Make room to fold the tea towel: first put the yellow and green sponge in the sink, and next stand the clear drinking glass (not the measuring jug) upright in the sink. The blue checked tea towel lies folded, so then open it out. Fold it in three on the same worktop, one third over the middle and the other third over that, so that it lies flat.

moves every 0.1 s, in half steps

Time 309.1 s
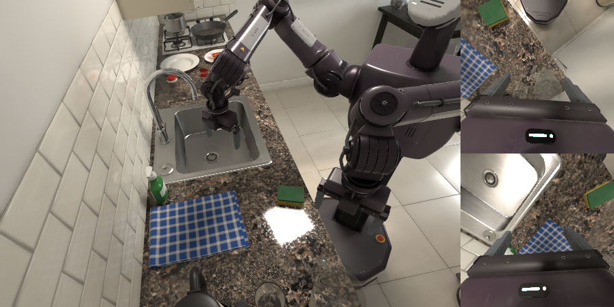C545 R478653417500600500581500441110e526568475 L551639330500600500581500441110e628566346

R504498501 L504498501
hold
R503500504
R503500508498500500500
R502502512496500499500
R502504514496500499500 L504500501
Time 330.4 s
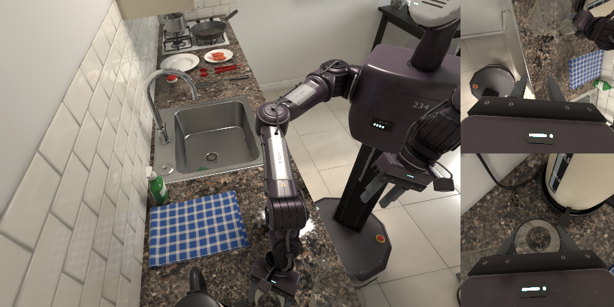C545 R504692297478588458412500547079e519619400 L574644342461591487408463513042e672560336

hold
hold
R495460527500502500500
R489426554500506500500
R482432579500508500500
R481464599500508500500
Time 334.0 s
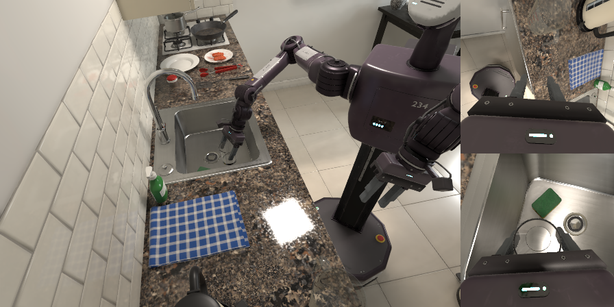C545 R474716460459588477452500588079e556625521 L573644343461591487408463513042e672561335

R511600505e472522488
R509592505e470520488
R506554501e479514491
R504514497e491508495
hold
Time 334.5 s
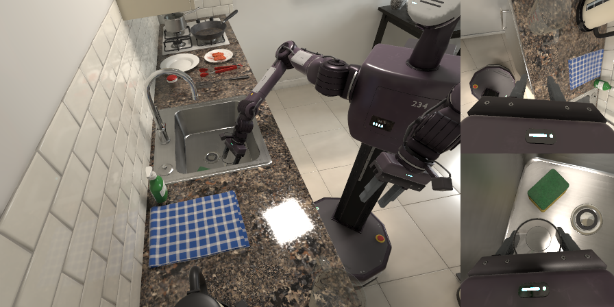C545 R475732460459588477452500588079e552630519 L573644343461591487408463513042e672561335

R506496499
R504498499
R502502500
R502506500
R502508500
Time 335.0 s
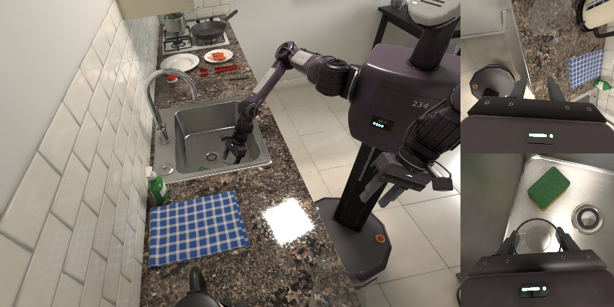C545 R475733460459588477452500588079e551630519 L574644343461591487408463513042e672561335

R502506500
R504506499
R504508499
R504496501
hold
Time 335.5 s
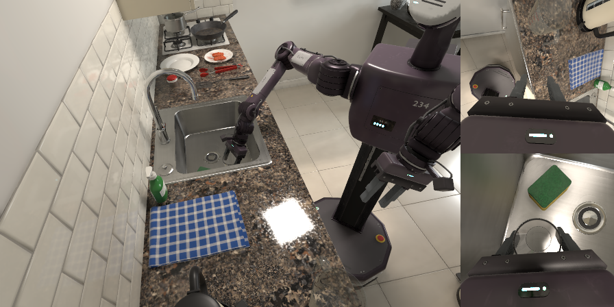C545 R475734460459588477452500588079e550630519 L574644343461591487408463513042e672560335

hold
hold
hold
hold
R502496500500500500529
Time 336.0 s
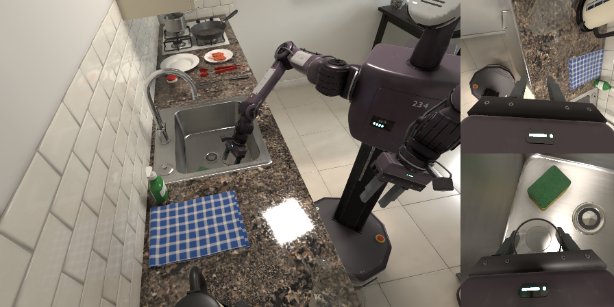C545 R475734460459588477452500588079e550630519 L574644343461591487408463513042e672561335

hold
hold
hold
hold
hold
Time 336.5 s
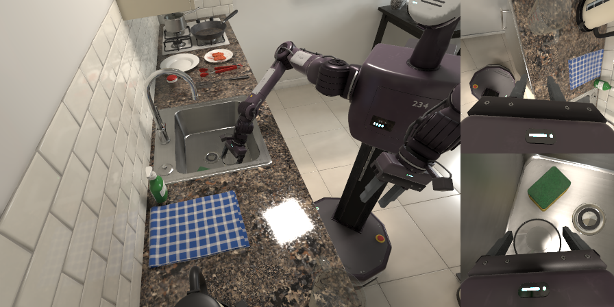C545 R475734460459588477452500588108e550630519 L574644343461591487408463513042e672560335

hold
hold
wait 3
R504496499
R504496497
hold
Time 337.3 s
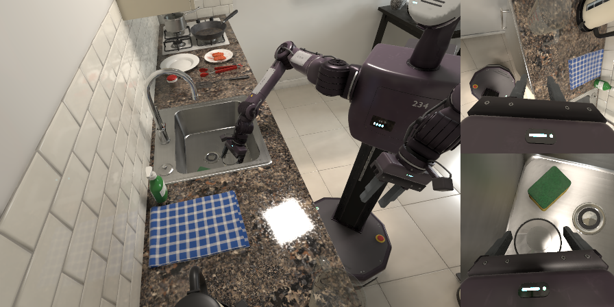C545 R475734460459588477452500588108e550630519 L574644343461591487408463513042e672561335

hold
hold
R515454506
R523410509500500500494e553470523
R519396504498500500500e551476518
R505394491496502501486e530476510
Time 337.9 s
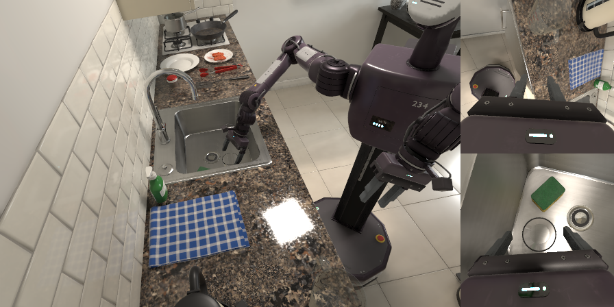C545 R478722461459588477452500588108e559625522 L573644343461591487408463513042e672561335

R491396479496502501500e509482505
R486404468496502501490e494492501
R491416445496504503500e475496495
R498432424496506503491e452498488
R506454408496506503500e432500477
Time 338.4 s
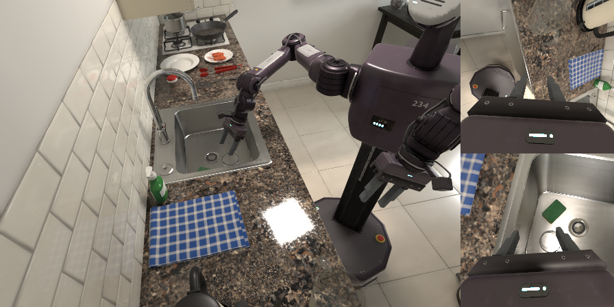C545 R476694448456586474455503589075e555622521 L573644343461591487408463513042e672560335

R513474401498506502492e420504472
R515484397498506502500
R515486397498506500491
R517488397498506500500
R517488397496506503492
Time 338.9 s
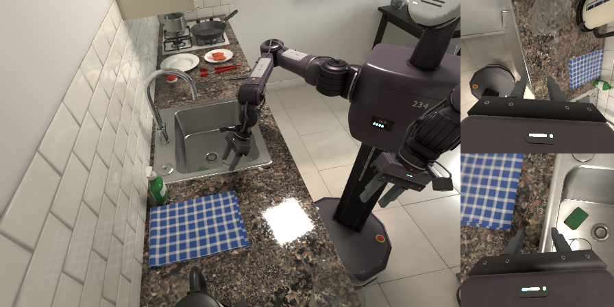C545 R479690420454585476460505591058e530621508 L573644343461591487408463513042e672560335

R517488397496506503500
R517488397498506502492
R515494397498506502500
R512502395498508502500
R511510398502508502500e444486362
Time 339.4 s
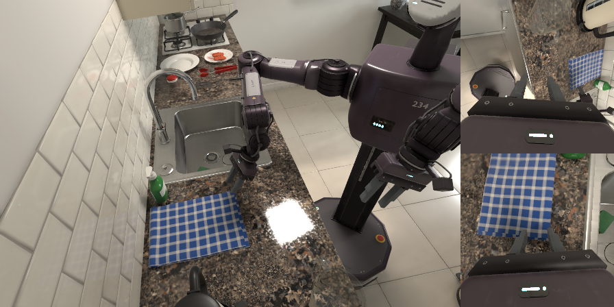C545 R481689390451584477466506594042e507618479 L574644343461591487408463513042e672560335

R509518400504510501500
R505522402504510501500
R505528402504510501500
R506530404504510503500e505500366
R506530410502508502500e514494379 Le496498497
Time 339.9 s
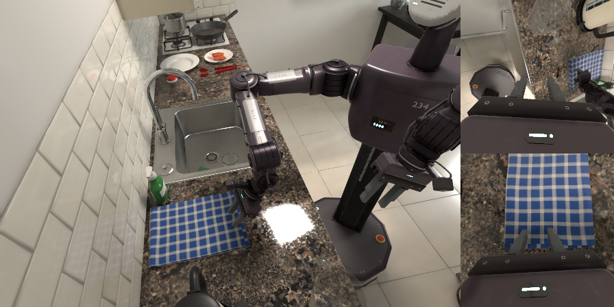C545 R482696363448584486475501597042e501617441 L574644343461591487408463513042e672560335

R505516445500504502500
R504502485
hold
hold
hold
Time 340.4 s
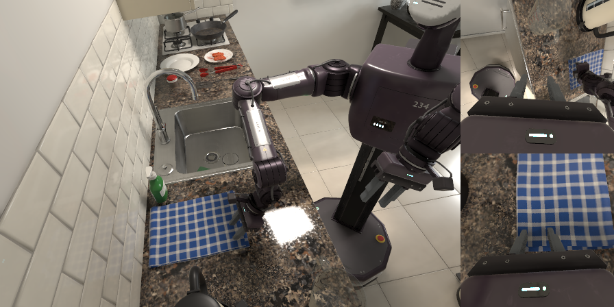C545 R482698356447584487477500597042e502616432 L574644343461591486408463513042e672560336

hold
R500500498
R500500500
hold
R502498502
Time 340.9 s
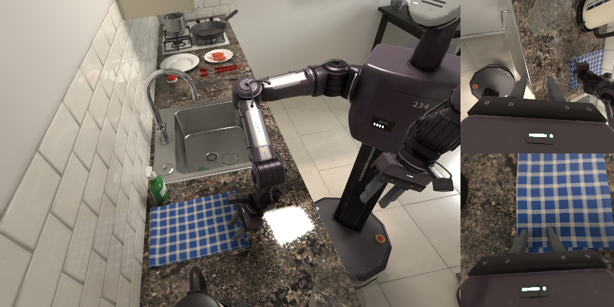C545 R482699355447584487477500597042e502616432 L574644342461591487408463513042e672560335

hold
hold
R508512499
R512524498
R510518501
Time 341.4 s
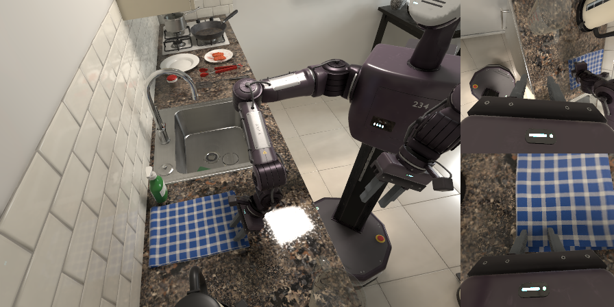C545 R483701355447584487477500597042e502618431 L574644343461591487408463513042e672560335

hold
hold
hold
R502502502
R502504502
R502506502
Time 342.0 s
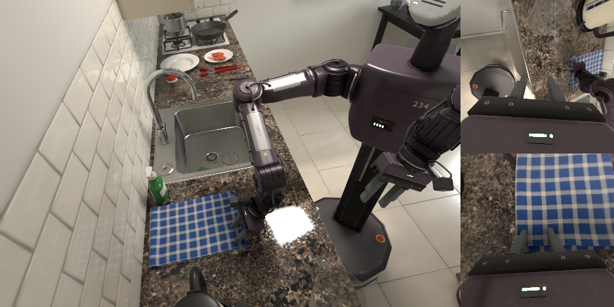C545 R483703355447584487477501597042e502618431 L574644343461591487408463513042e672560335

R502508502
R502506502
hold
hold
hold
R530506498
